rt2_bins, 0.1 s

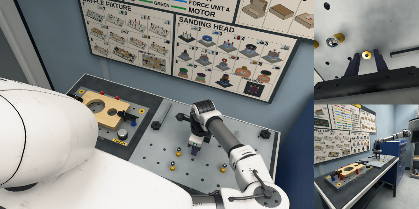R 657 -130 35, 0 0 -100, 100 0 0, 36. Base. Camera 97 -208 887, 62 27 -74, 39 -92 0

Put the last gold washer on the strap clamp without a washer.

0 128 128 128 128 128 128 228 128 128 128
